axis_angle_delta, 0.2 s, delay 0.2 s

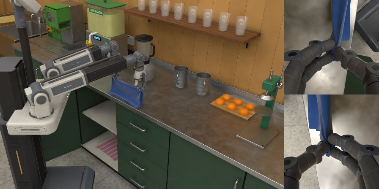R 669 123 1042, 6 4 -100, 71 70 7, 0, tips 0 -11 146, 12 4 147, -12 4 147. L 476 325 1039, 0 -1 -100, -71 -70 1, 0, tips 0 11 146, 12 -4 146, -12 -4 147. Camera 628 -1809 2073, 2 87 -49, 100 -2 1

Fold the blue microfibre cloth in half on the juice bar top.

right position: 3.8 3.9 -5.4; rotation: 0.44 -0.90 0.01 10.2; thumb: 0.0 2.3 -1.2; index: 0.0 -1.9 -0.9; middle: 0.0 -1.7 -0.9
left position: 3.8 3.9 -5.4; rotation: 0.65 -0.76 -0.02 0.3; thumb: 0.0 -2.3 -1.2; index: 0.0 1.6 -0.8; middle: 0.0 1.7 -0.9
